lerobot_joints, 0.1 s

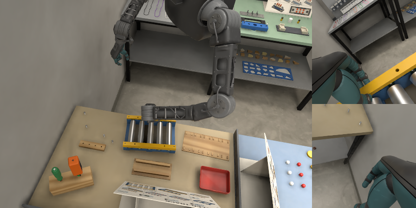R joints -17 48 -27 129 22 -79 46, 270 -231 184, -43 0 -90, 90 -1 -43, 23, tips 15 20 124, 15 73 126, 6 43 74, -10 40 66. L joints 21 44 -68 91 85 -60 -95, 279 151 69, -3 -2 -100, 53 85 -3, 16, tips 15 -31 124, 24 -62 126, 6 -62 125, -10 -43 55. Torso joints 660. Base. Camera 727 845 1211, -35 -52 -78, -87 50 6
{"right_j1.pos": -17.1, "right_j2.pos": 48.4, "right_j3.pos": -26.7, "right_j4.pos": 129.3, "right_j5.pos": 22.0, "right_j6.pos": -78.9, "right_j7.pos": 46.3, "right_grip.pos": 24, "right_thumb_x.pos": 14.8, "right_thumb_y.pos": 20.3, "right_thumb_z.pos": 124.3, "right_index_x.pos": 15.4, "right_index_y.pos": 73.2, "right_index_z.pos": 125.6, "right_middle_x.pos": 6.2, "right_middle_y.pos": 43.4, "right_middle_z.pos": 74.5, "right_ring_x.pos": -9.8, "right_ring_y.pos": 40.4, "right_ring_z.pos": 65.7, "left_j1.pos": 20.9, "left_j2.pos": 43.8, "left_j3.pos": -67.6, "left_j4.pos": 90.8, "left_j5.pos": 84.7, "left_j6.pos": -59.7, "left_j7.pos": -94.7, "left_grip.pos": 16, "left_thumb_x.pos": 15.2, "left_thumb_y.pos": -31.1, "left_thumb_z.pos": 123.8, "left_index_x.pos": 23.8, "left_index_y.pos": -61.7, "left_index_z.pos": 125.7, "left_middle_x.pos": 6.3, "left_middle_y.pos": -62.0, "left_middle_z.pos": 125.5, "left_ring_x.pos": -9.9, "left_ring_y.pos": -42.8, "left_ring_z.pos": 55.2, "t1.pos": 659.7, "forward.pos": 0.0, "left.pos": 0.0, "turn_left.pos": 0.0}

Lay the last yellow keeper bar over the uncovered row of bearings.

{"right_j1.pos": -17.1, "right_j2.pos": 48.4, "right_j3.pos": -26.7, "right_j4.pos": 129.3, "right_j5.pos": 22.0, "right_j6.pos": -78.9, "right_j7.pos": 46.3, "right_grip.pos": 24, "right_thumb_x.pos": 14.9, "right_thumb_y.pos": 20.3, "right_thumb_z.pos": 124.3, "right_index_x.pos": 15.3, "right_index_y.pos": 72.9, "right_index_z.pos": 125.6, "right_middle_x.pos": 6.1, "right_middle_y.pos": 43.5, "right_middle_z.pos": 74.6, "right_ring_x.pos": -9.8, "right_ring_y.pos": 40.4, "right_ring_z.pos": 65.6, "left_j1.pos": 20.8, "left_j2.pos": 43.6, "left_j3.pos": -67.6, "left_j4.pos": 90.5, "left_j5.pos": 84.8, "left_j6.pos": -59.7, "left_j7.pos": -94.9, "left_grip.pos": 17, "left_thumb_x.pos": 15.2, "left_thumb_y.pos": -29.1, "left_thumb_z.pos": 123.8, "left_index_x.pos": 23.8, "left_index_y.pos": -63.8, "left_index_z.pos": 125.6, "left_middle_x.pos": 6.3, "left_middle_y.pos": -63.5, "left_middle_z.pos": 125.5, "left_ring_x.pos": -9.8, "left_ring_y.pos": -42.0, "left_ring_z.pos": 55.7, "t1.pos": 659.7, "forward.pos": 0.1, "left.pos": 0.1, "turn_left.pos": 0.0}
